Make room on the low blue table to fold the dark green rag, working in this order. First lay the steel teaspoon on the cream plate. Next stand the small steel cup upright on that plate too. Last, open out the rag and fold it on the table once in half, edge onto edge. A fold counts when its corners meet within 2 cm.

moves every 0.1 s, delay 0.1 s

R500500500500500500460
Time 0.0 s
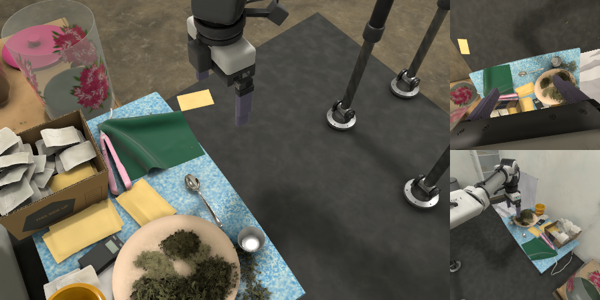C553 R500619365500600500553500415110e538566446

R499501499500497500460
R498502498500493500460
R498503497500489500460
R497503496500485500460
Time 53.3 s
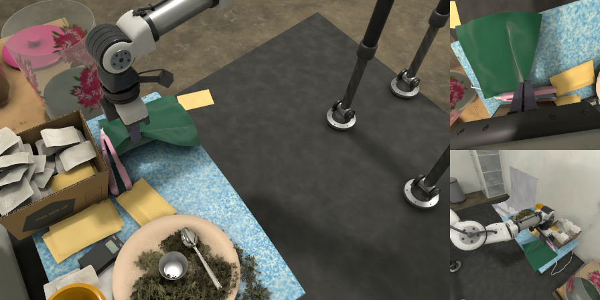C553 R452665386500600500552500415002e527590434

R482493530e494489511
R481501530
R482510528
R483516525500500501500
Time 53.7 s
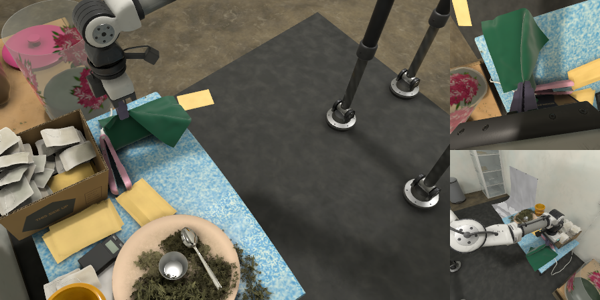C553 R445665398500600499552499415002e525586436

R486520521
R489522517
R492521512
R494518508
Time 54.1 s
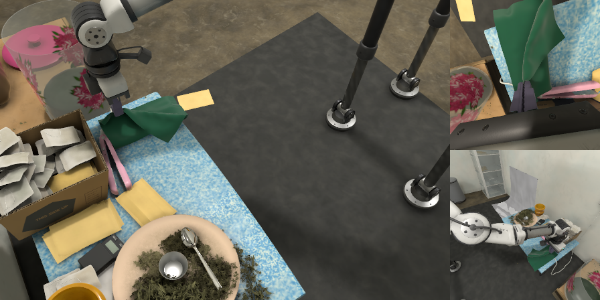C553 R440674406499600499552499415002e522584431

R495516506
R497515505500500501520
R498509503
hold
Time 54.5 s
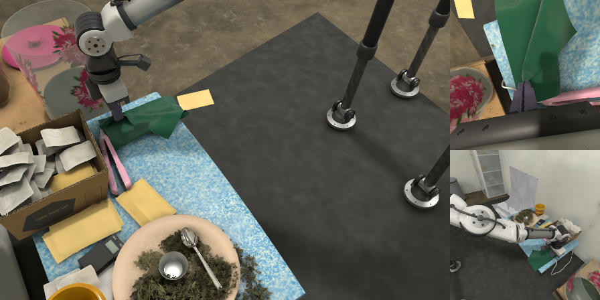C553 R439680408499600498552499415010e520583425

R499500501
R500499501
R500492500
R500485500
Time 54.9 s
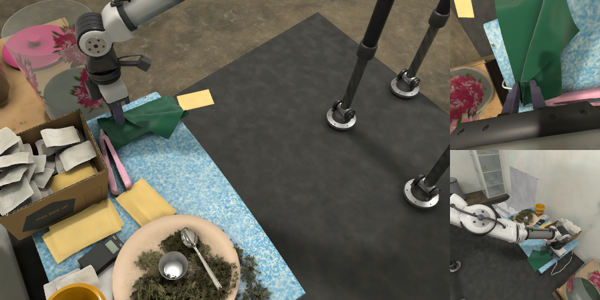C553 R439679408498600499552500415022e520583426

R500482500
R500485500
R500491500
hold
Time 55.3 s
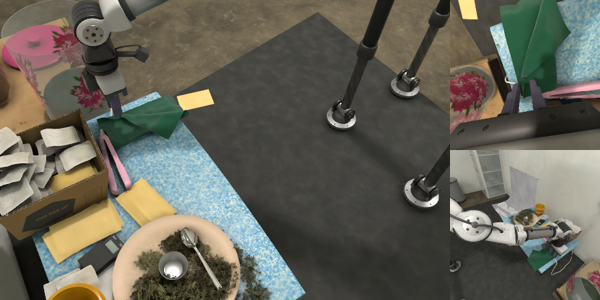C553 R438673408498600499552500415022e522584431

hold
hold
hold
hold
hold
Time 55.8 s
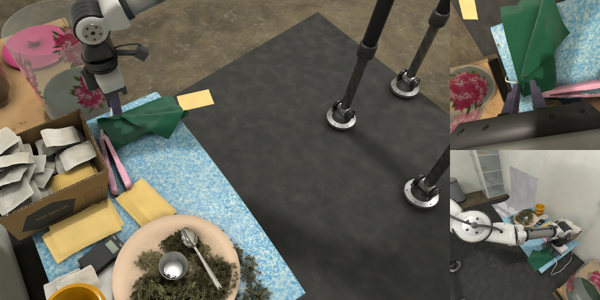C553 R438673408498600499552500415022e522584431

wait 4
R502500500
R510502496501502499500
R520504492501504499500e513512516
R531506488501506500500e522519522
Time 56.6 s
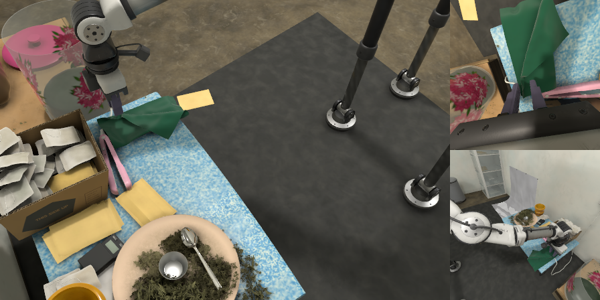C553 R441673407499600499550500414022e524586435

R538506485501507500500
R542507482501508499500
R543508483502509499500
R538507485502508499500
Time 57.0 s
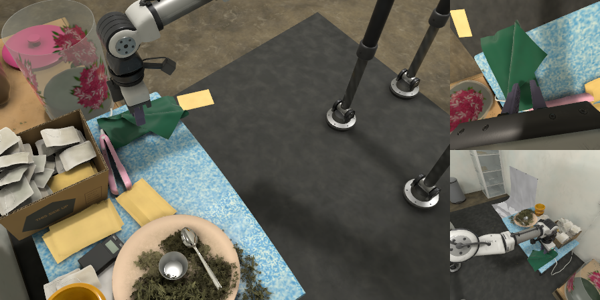C553 R457675400499600501541501409022e537597441

R531507487501506500500
R519512492500504500500
R508515496
R502511499
